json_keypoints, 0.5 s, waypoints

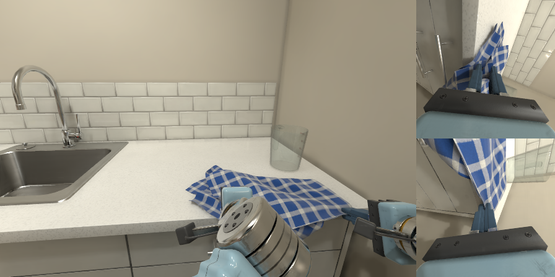R 342 410 911, 6 91 -42, 3 41 91, 3. L 56 436 936, 3 89 -46, 2 46 89, 20. Camera -21 94 1201, 9 95 -29, 100 -9 0
{"right": {"points": [335.0, 300.8, 961.0, 342.1, 404.9, 900.7, 342.8, 414.4, 921.6]}, "left": {"points": [51.9, 329.2, 991.9, 56.3, 444.7, 954.0, 55.6, 426.3, 918.8]}}

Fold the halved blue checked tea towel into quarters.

{"right": {"points": [340.1, 298.8, 955.9, 347.6, 407.4, 904.4, 348.1, 414.4, 923.1]}, "left": {"points": [51.8, 330.0, 991.1, 56.0, 445.5, 953.0, 55.3, 426.6, 917.2]}}
